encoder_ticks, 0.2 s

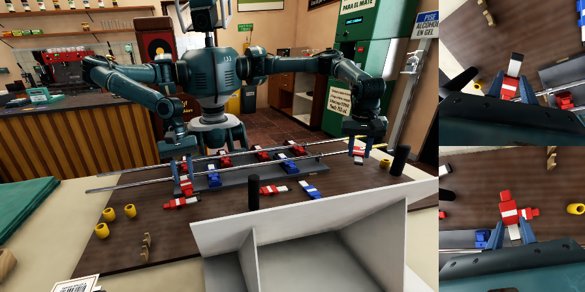R joints 103 38 -118 98 -96 58 54, 532 -177 101, 28 4 -96, 15 -99 0, 33. L joints 92 50 -103 70 -90 81 -18, 550 394 101, 1 9 -100, -62 -78 -7, 33. Torso joints 381. Base. Camera 1054 -136 438, -90 13 -43, 17 98 -7
3225,2485,700,3168,954,2712,2658,33,3096,2622,879,2848,1027,2971,1844,33,381,0,0,2048

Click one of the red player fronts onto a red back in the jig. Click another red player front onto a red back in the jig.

3259,2543,675,3348,881,2745,2828,1,3108,2657,871,2983,1021,2970,1720,1,380,0,0,2048
